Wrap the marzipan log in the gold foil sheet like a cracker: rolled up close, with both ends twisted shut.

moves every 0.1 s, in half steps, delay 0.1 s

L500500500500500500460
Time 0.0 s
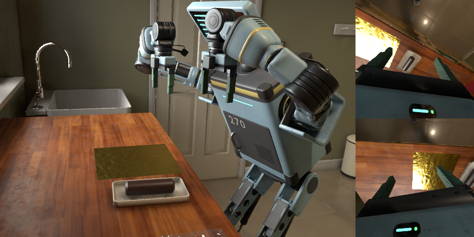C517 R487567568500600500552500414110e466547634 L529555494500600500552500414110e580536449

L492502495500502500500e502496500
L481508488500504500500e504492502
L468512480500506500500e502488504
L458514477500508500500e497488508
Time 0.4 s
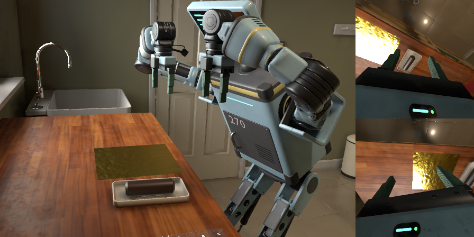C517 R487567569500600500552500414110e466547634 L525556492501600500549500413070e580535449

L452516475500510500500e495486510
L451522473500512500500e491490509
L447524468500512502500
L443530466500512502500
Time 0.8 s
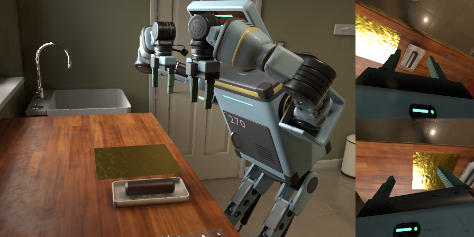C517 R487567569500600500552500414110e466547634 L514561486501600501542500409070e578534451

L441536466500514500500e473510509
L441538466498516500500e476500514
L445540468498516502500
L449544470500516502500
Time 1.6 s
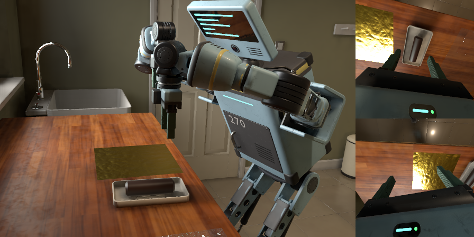C517 R487567568500600500552500414110e466547634 L492580472501600501521500402070e565542455

L472554483
L476554483e492520501
L479554486
L481550488
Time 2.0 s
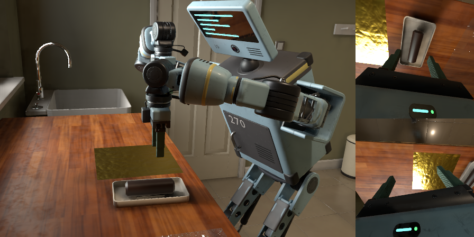C517 R487567568500600500552500414110e466547634 L487592469501600500520500402070e562547455

L483548490
L485546492
L490540495
L492532499
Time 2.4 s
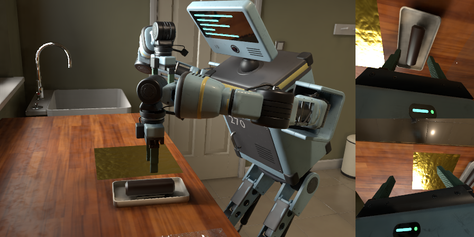C517 R487567568500600500552500414110e466547634 L484602467501600500520500402070e560553456

L496520500
L498508500
hold
hold
L500504500
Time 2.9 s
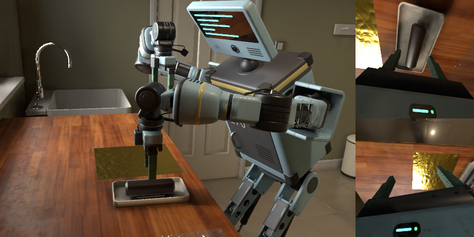C517 R487567568500600500552500414110e466547634 L483604467500600500520500402070e559554456

L500510500
L500518500
L498522500
L498524500
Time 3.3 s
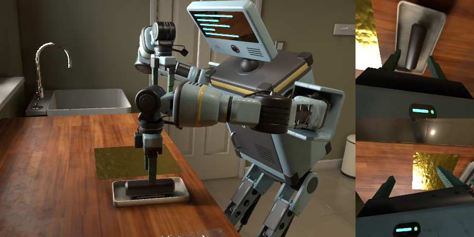C517 R487567568500600500552500414110e466547634 L483608467500600500520500402070e559556455

L500526500
L500528500
L500528500
L502526500
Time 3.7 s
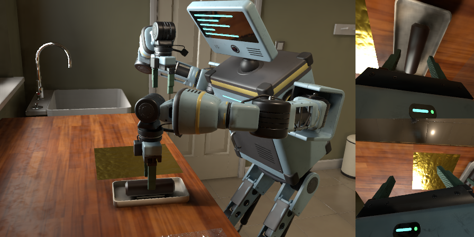C517 R487567569500600500552500414110e466547634 L483614467500600500520500402070e559559455

L502522500
L500518500
L500514500
L500508500
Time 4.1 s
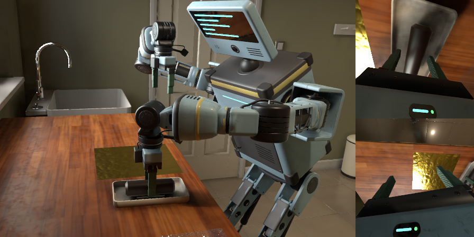C517 R487567569500600500552500414110e466547634 L483618467500600500520499402070e559561454

hold
hold
L500500500500500500497
L500500500500500500508
L500500500500500500497
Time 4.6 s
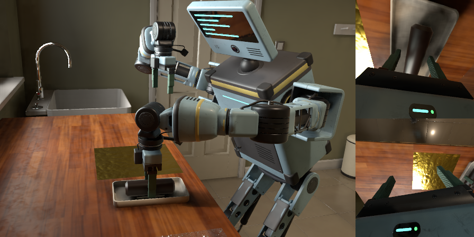C517 R487567569500600500552500414110e466547634 L483618467500600500520499402067e559561454

hold
L500500500500500500497
hold
L500500500500500500497
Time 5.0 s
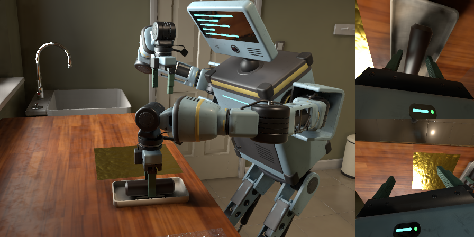C517 R487567569500600500552500414110e466547634 L483618467500600500520499402061e559561454

hold
L500500500502500500497
hold
L500500500500500500497
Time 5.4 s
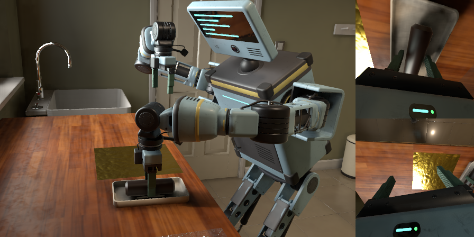C517 R487567569500600500552500414110e466547634 L483618467500600500520500402055e559561454

hold
L500500500500500500497
hold
L500500500500500500497
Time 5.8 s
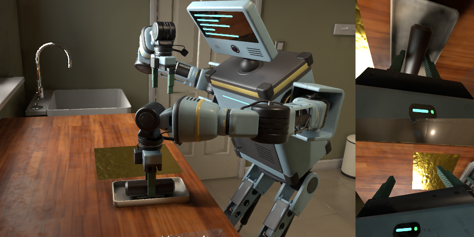C517 R487567569500600500552500414110e466547634 L483618467500600500520500402049e559561454

hold
L500500500500500500497
hold
L500500500500500500497
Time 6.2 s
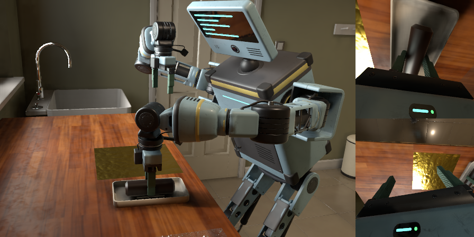C517 R487567569500600500552500414110e466547634 L483618467500600500520500402043e559561454

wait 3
R500502500500502500500 L500500500500500500496
R498504500500506498500e503494508
R498506500498508498500 L500498500500500500506e502492500
R498504502498508498500e504490517 L502498498
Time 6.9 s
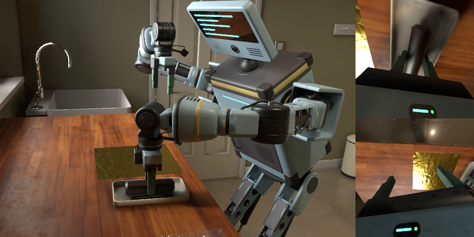C517 R487568568501600500549499413110e467547635 L483618467500600500520500402041e559561454

R498504502498508498500 L500496500
R498506502498510496500e504490517 L500494500
R498508502498512496500 L500494500
R498506502498512496500e506490517 L500492500
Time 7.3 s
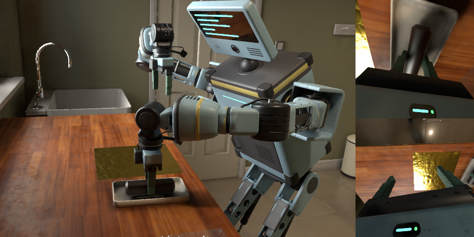C517 R486569569503600498543497410110e468545638 L483617467500600500520500402040e559559454

R498510504498512496500 L500490500
R498506502498512496500e506494517 L500482502
R498506502498514496500 L498476504
R498508502498514496500e504494517 L500476504
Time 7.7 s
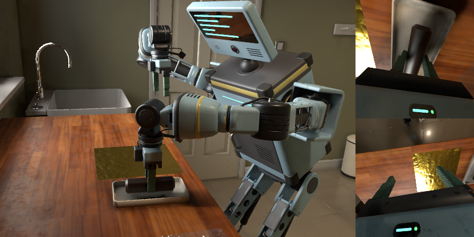C517 R486571569506600497534495406110e469543642 L483615467500600500520500402040e559559455

R498510504498516496500 L500472504
R498512504496516496500 L500474504
R498514504498516496500 L500478504
R498510504498516496500 L499476506
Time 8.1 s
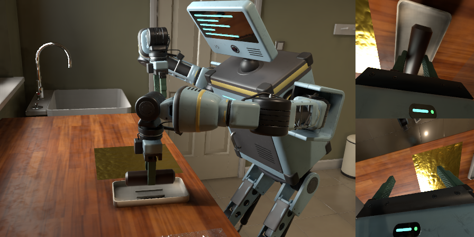C517 R485573570509599494522492403110e469544645 L483610468500600500520500402040e559556455

R498512504497518494500 L499482508500496500500
R496512504497518494500 L497488510500490500500
R496512504499518494500 L497490514500482500500
R496512502499518494500 L498490520500476500500
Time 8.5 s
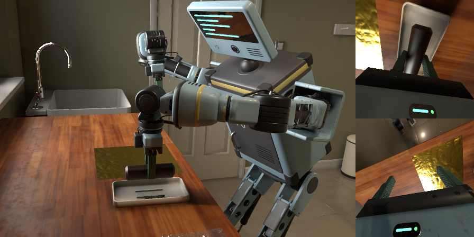C517 R484575570512599491509490401110e469546648 L482606470500600500526500403040e558554456

R496512504497518494500 L497490526500472500500
R494512503496520496500 L497490532500470500500
R493512505498520496500 L496492538500470500500
R496512504499520494500 L496492542500472500500
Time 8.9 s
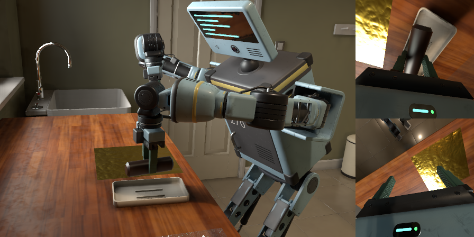C517 R483578571515598487494488401110e470549651 L482604476500600500546500411040e557553458

R496514504497520494500e506506519 L495492546500472500500
R496514504497520494500 L495492548500470500500
R496512504497520494500 L495494548500470500500
R496514504497520494500 L495492548500470500500
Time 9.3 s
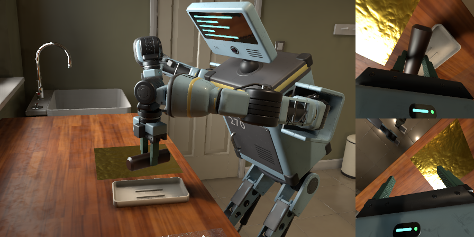C517 R482581572518597483478487403110e471550655 L481603486500600500565500424040e553551462

R496514502497520494500 L497496548500468500500
R496512502497520494500 L497494548500468500500e488486519
R496512500499520494500e501514512 L497496548502470500500
R496514500499520494500 L497498546502470500500
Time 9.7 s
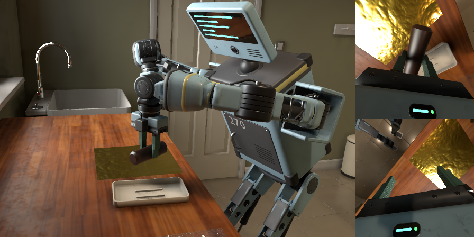C517 R481584572519596478462486408110e471553658 L480602497500600500581500441040e550549466

R496516502497520494500 L497504546500470500500
R494512501497522494500 L497498550500468500500
R494512503497520494500 L496502554500470500500
R494512501497520494500 L494502554500470500500
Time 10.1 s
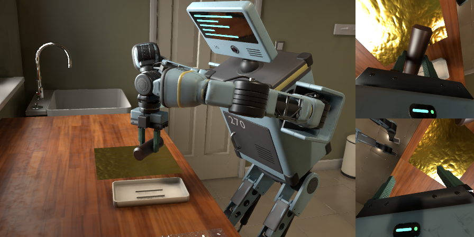C517 R480587572520594473448487416110e472556662 L479603507500600501593500462040e546549471

R494514501499520494500 L494504552500470500500e480490532
R494514503499520494500 L494504552500470500500
R494510503497520494500 L495506550500472502500
R494510503497520494500 L493508548500472502500
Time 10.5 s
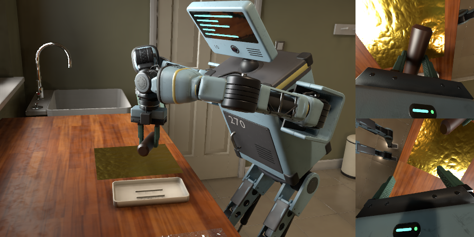C517 R479590573520593468435488425110e474558665 L478604519500600500599500484040e542547478

R494512503497518494500 L495508544500472500500
R494512503498518496500 L498508540500472500500
R496512504498518496500 L499510532500472500500
R496510504497518494500 L497508524500472500500
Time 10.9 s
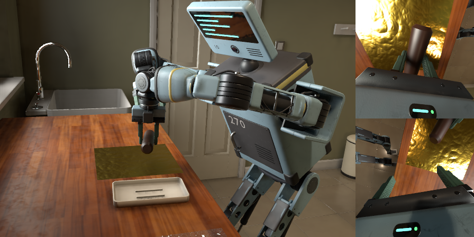C517 R477592573519591464424490436110e475560668 L477606528500600500600500506040e539548484

R494510503497518494500 L498508518502474500500
R494512503498516496500 L499508512500478500500
R496512504498516496500 L499508506500486500500
R496510502498516496500 L500508502
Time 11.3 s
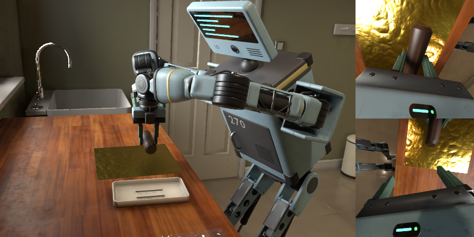C517 R476595574518590460416492446110e477561671 L477608532500600500597500524040e538548486

R496510502498514496500 L502510500
R496510502498514496500 L502512500
R494510501498514496500 L500512500
R496510502498514496500 L500512500
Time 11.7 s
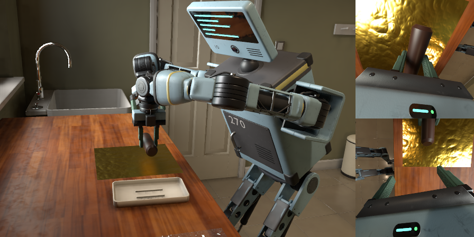C517 R475597574516589457410495456110e478563673 L477611532500600500597500525040e538550485

R496510502498512496500 L500512500
R496508502498512496500 L498512498
R496506502498512496500 L498512500
R498506502498510498500 L500510500
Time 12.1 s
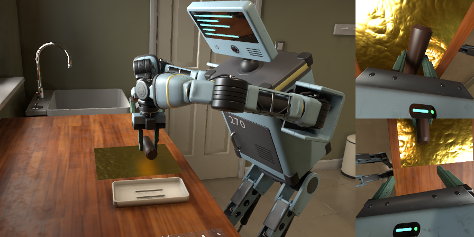C517 R474599575515588454406497465110e479564675 L477614532500600500597500525040e537551485

R498506502498510498500 L502508502
R498506502498508498500 L500508500
R498504502498508498500 L500508500
R498504502498506498500 L500508500
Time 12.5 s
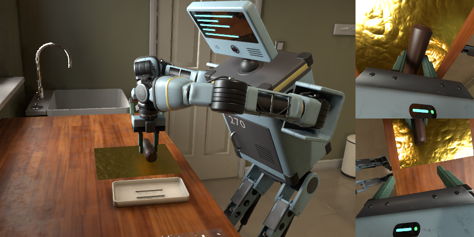C517 R473600575513587452404499472110e480565677 L477616532500600500597500525040e537552485

hold
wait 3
L500500500
hold
L500502502
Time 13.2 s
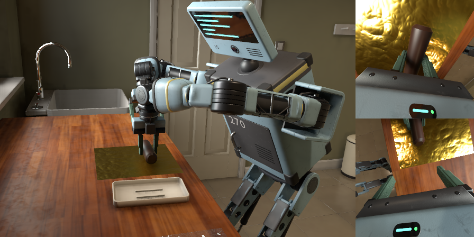C517 R473601575513586451404499474110e480565677 L477617532500600500597500525040e537553485

L500502502
L500502500
L500502500
L500502500
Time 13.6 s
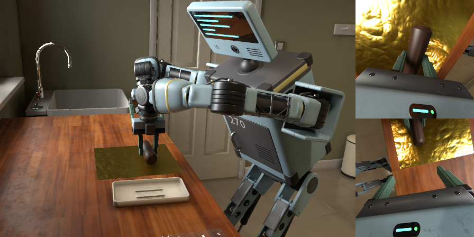C517 R473601575513586451404499474110e480565677 L477618532500600500597500525040e537553485

L500502500
L500502500
L500502500
L500502500
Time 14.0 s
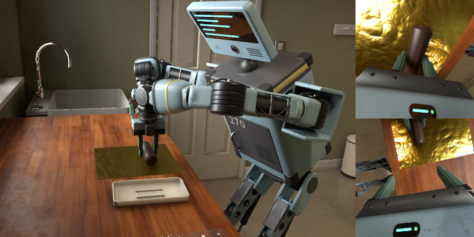C517 R473601575513586451404499474110e480565677 L477619532500600500597500525040e537554485

L500502500
L500498500
hold
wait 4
R500502498 L500500500500500500540
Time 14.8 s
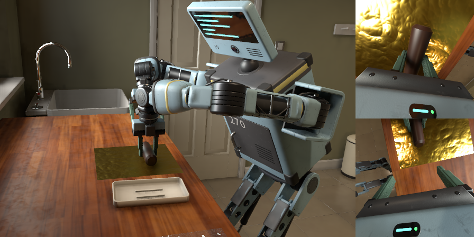C517 R473601575513586451404499474110e480565677 L477619532500600500597500525040e537554485

R498506496 L500500500500500500540
R497508494 L502500500500500500540
R497508494502500500500 L500500500500500500540
R499508492 L500500500500500500532
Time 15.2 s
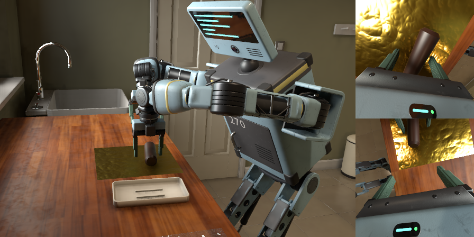C517 R472602574513587452404499474110e479565676 L477619532499600500597500525092e537554485

R499510488
R500512486
R500514486502500500500 L500500500504500500500
R500512486 L500500498508498503500
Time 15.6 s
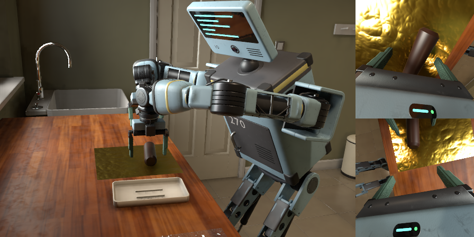C517 R472605571513587452404500474110e477565673 L477619532499600501597500525110e537554485

R500510482 L500500496510498503500
R502512482502500502500 L505500492512500503500
R502514482 L507500489514500503500
R504514480 L509498487514500503500
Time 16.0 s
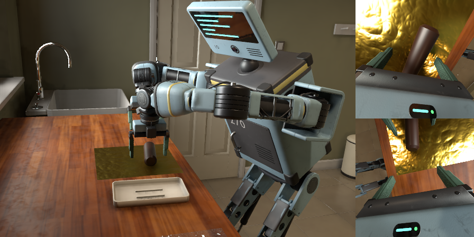C517 R473607567512588453404499474110e475566669 L478619531497599510597501526110e540555479

R504516480502500500500 L512498485514500503500
R504516478 L512500485514500503500
R505514476502500500500 L514500483514500503500
R505514472502500500500 L514500481516500504500
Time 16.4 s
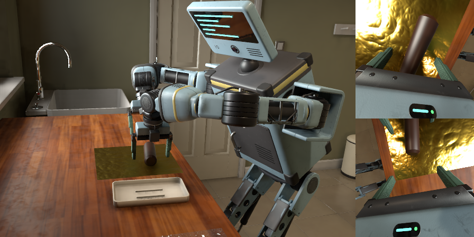C517 R474611562512588455404499473110e472566664 L480619527494598520597501526110e545558470

R505514470502500500500 L514500481516500504500
R507514469504500500500 L512498483514500503500
R509516469 L512498485514500503500
R509514473502500502500e489494469 L509502487514500503500
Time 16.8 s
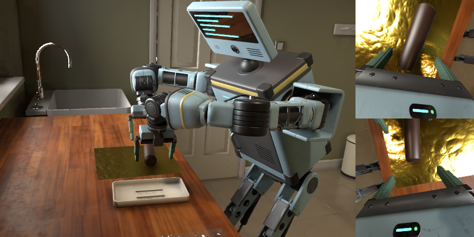C517 R475614556512589457404500473110e469567657 L483619523491595531597501526110e551561462

R507512475502500502500 L507502491514500503500
R508510479502500500500 L503500494512500503500
R512514481502500500500 L504504496510500501500
R510510485 L504500498
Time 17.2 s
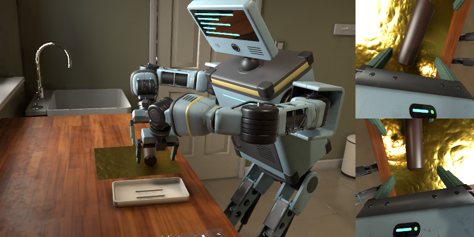C517 R477617551511590458404499473110e467566651 L484619522489591539597500526110e554564458

R509508487 L506502499
R507508489 L506502499
R505508488 L506504499
R505506490 L506504499502500500500
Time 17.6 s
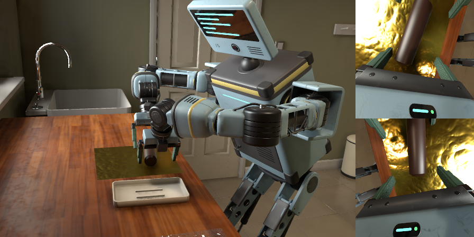C517 R479619548511590458404499473110e466567648 L486619522489591540597500526110e555564457

R505506492 L506502501
R507506495 L506500501
R505504494 L504500500
R504502496 L504502500
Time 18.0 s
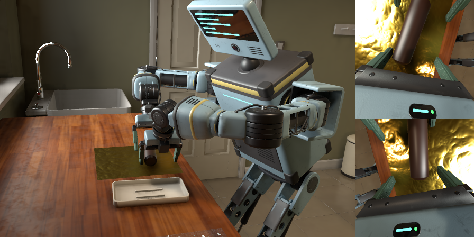C517 R480620546511590458404499473110e466568646 L487620522489591541597500526110e556565457

R502502498
R502502498 L502502502
R502502498
R502502500 L500502502
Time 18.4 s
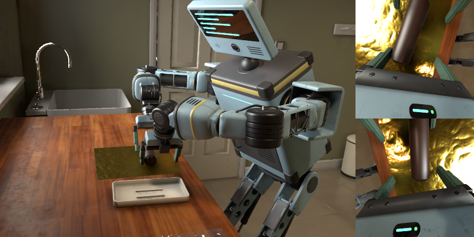C517 R480620546511590458404499473110e466568646 L487620522489591541597500526110e556565456

hold
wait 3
L500504500
L500506500
L500506500
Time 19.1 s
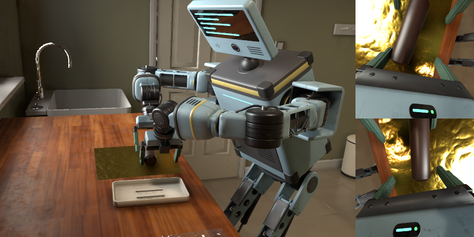C517 R481620546511590458404499473110e466568646 L487621522489591541597500526110e556565456

L500506500
hold
L500508500
L500506500
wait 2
R492500499
R486498497
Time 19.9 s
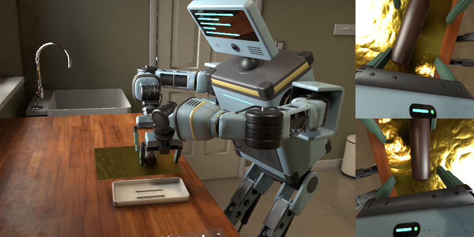C517 R481620546511590458404499473110e466568646 L487621522489591541597500526110e556565456

R482500496
R480502496
R479500494
R479500492
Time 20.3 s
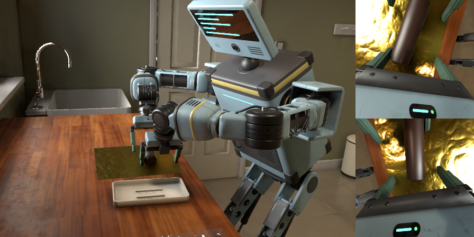C517 R477620545511590458404499473110e465568645 L487621522489591541597500526110e556565456

R479500492
R479500494
R481500494
R483500494
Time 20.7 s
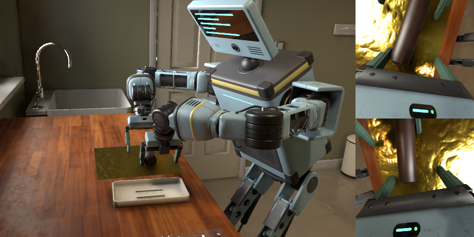C517 R472620544511590458404499473110e465569644 L487621522489591541597500526110e556565456

R485500494
R485500494
R485498494
R484498496
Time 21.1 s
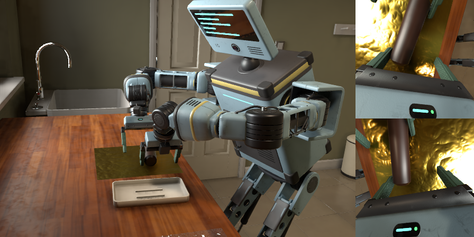C517 R469620543511590458404499473110e465569643 L487621522489591541597500526110e556565456

R486500497
R486502497
R488500497
R492500497
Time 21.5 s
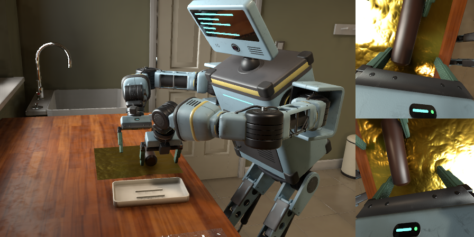C517 R466620542511590458404499473110e465569642 L487621522489591541597500526110e556565456

R494500497
hold
R496502500
hold
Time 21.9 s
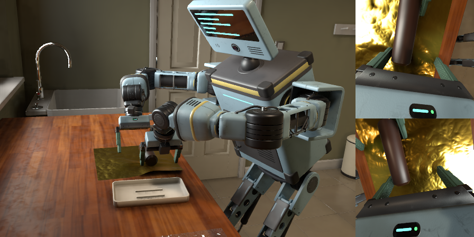C517 R465620541511590458404499473110e465569642 L487621522489591541597500526110e556565456

R504502500
R510502501
R516502504
R519500506
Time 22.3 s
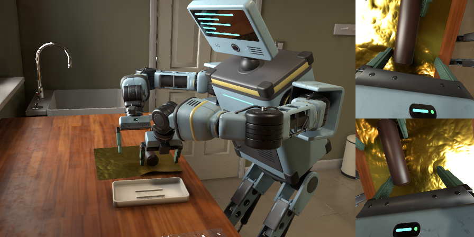C517 R466620542511590458404499473110e465569642 L487621522489591541597500526110e556565456

R521500506
R523502507e501492506
R525502507
R527500507
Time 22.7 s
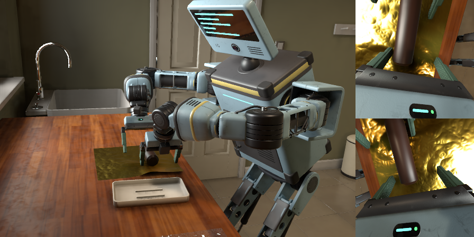C517 R471621543510590458404499473110e465568644 L487621522489591541597500526110e556565456

R527502507
R527504507
R523502507
R521500506
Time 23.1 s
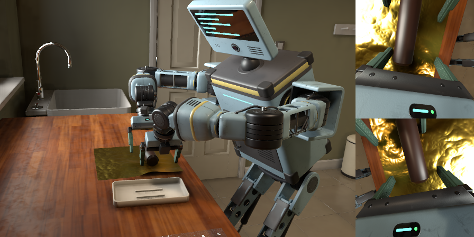C517 R477621545510590458404499473110e465569645 L487621522489591541597500526110e556565456

R515500506
R512500503
R506500503
R502500500
